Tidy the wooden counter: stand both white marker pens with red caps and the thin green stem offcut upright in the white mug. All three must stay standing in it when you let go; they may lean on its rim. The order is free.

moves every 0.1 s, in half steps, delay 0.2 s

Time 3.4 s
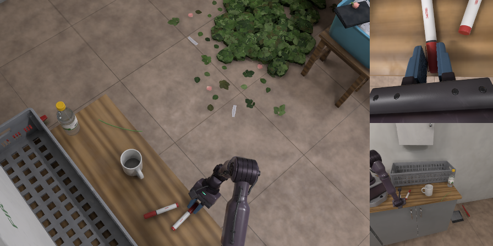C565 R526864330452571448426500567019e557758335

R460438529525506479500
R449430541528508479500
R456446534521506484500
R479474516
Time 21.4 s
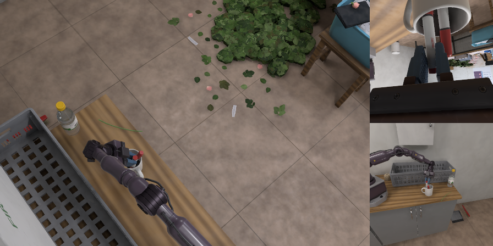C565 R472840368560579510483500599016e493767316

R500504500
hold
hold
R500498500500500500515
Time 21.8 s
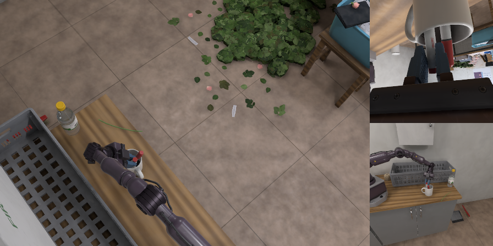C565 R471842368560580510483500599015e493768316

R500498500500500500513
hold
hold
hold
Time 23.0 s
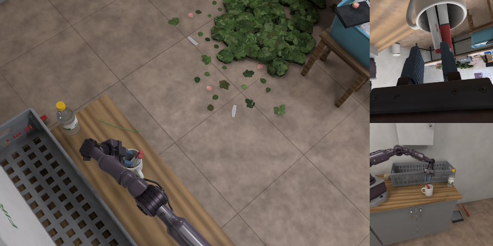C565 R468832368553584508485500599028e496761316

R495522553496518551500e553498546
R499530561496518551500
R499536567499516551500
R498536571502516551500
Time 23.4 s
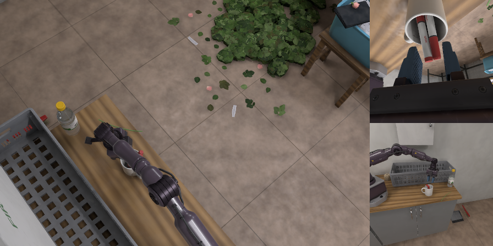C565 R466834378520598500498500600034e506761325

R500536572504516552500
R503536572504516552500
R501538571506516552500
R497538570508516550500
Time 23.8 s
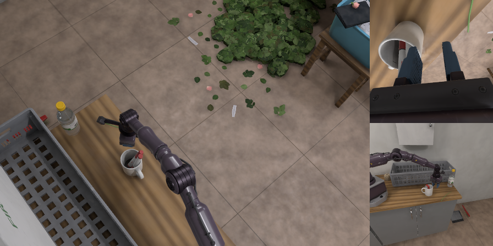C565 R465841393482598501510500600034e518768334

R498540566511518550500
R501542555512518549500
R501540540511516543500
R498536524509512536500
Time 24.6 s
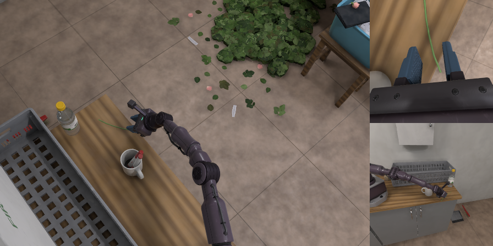C565 R465854413433571521529500596034e534788342

hold
R498534496
R499564494
R499562494
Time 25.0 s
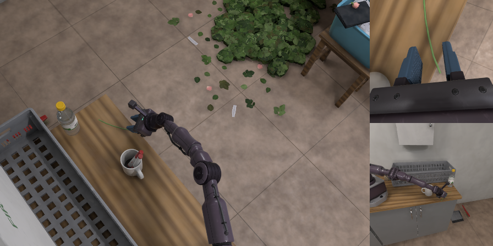C565 R465854413432571521529500596034e534789342

R500538500
R500518500
hold
hold
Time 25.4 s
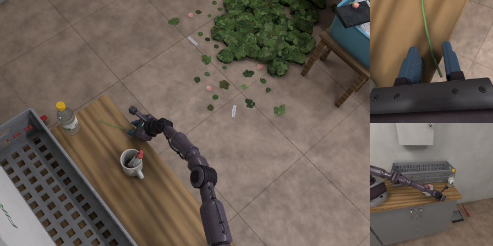C565 R465865412432571521529500596035e532797341

R500508500501500498465
hold
hold
hold
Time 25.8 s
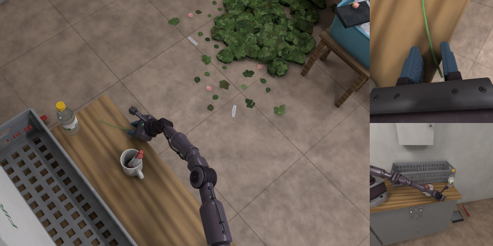C565 R465865413433571521529500596008e532797341

hold
R498508496
R500490490495494493500
R502460478491486482500
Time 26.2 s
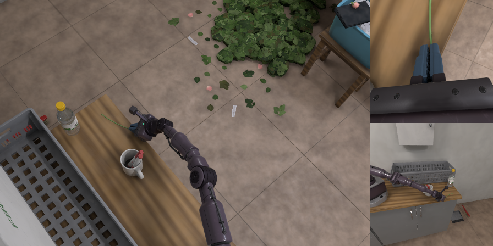C565 R465865413433571521529499596002e532797341

R507426469489478470500
R515408453485472462500
R517424457488476467500
R511462478
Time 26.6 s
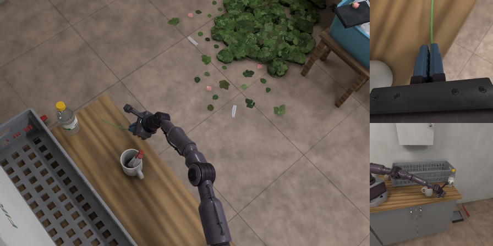C565 R466852405446584506515503599002e529782341

hold
R500498500498500499500
hold
hold
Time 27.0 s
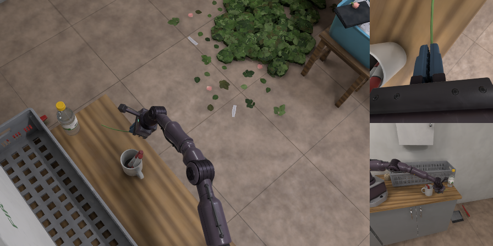C565 R468848402452588501510505599002e528777340

hold
R507462479497488482500e494470492
R513424456492474465500
R515404447493470458500
R517406444493470455500
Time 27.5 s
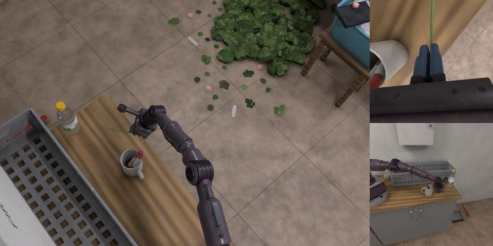C565 R468842399460591497505506600002e526771338

R517406444496468455500
R519406446497468456500
R522412445500468456500
R522422448503468456500
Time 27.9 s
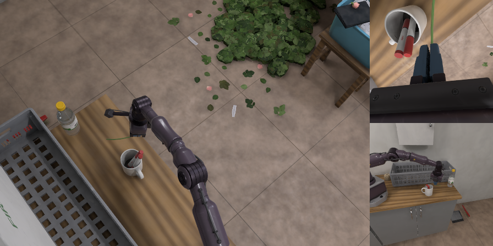C565 R472823387492599488484511598002e519758330

R520440454503468456500
R517456460504468457500
R513480472506472461500
R507498482505476468500
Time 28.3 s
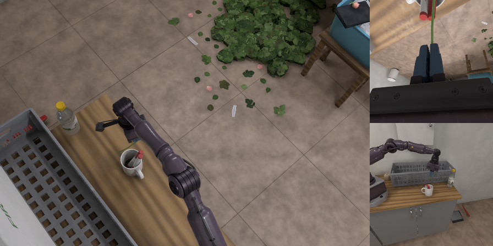C565 R477809377527596492466517593002e513749322

R502504491504486483500
hold
R500498500500500500500
hold
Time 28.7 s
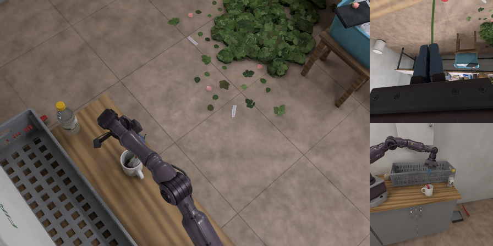C565 R479808373545590500457521588002e509748319

hold
R490534500504500498500
R481566498508500496500
R480582496507498498500
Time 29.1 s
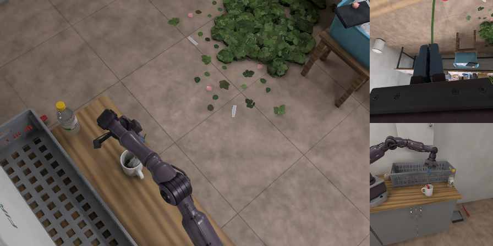C565 R479808373544590500457521588002e509749319

R481580498
R483568496
R485554496500500500500
R488536498
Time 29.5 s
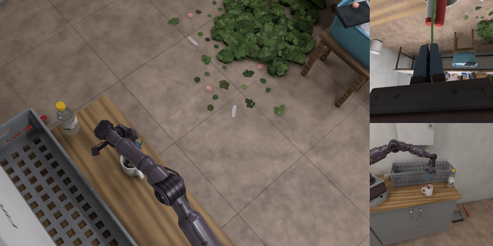C565 R475825373546589504457518588002e504756321

R493524499
hold
hold
R498502499
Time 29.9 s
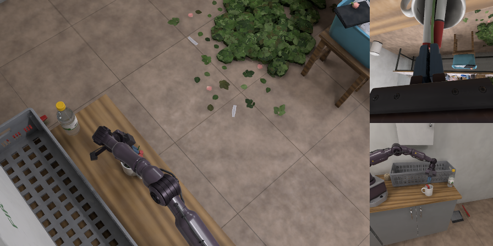C565 R473832372546589504457518588002e502760321

hold
R500502500500500500515
R500502500500500500514
hold
R500500500
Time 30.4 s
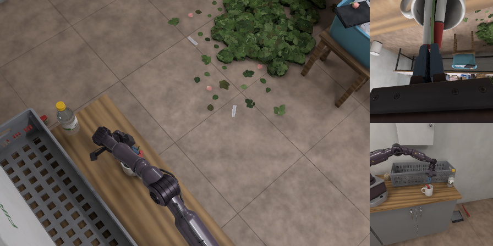C565 R473833372546589504457518588017e502760321

R497494500
R492466501e507492501
R484432500499500502530
R477406499
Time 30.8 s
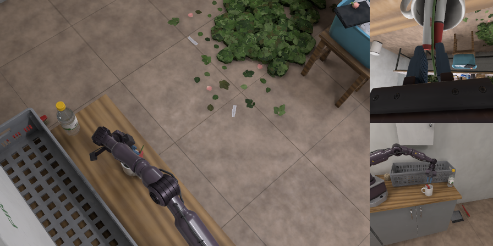C565 R472830372546589504457518588016e502760321

R474392497500500500500
R476392498
R482404500
R490444500
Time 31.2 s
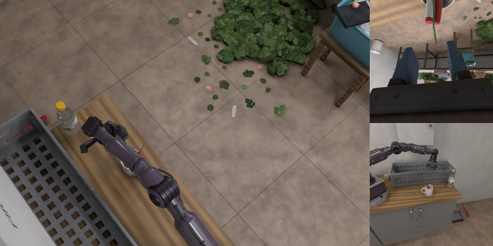C565 R467808372546589504457518588046e501758319

R497482500
hold
hold
R500500500
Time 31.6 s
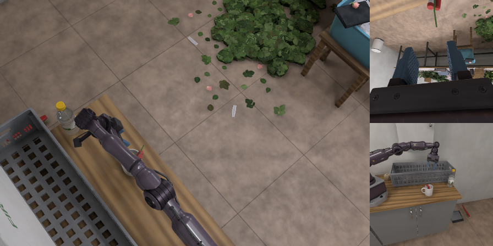C565 R465800372546589504457518588046e499760318

hold
hold
hold
hold
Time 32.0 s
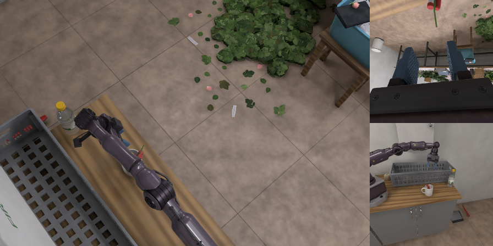C565 R465800372546589504457518588046e499761318

hold
hold
hold
hold
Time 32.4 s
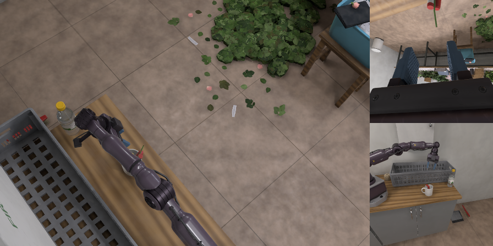C565 R465800372546589504457518588046e499761318

done
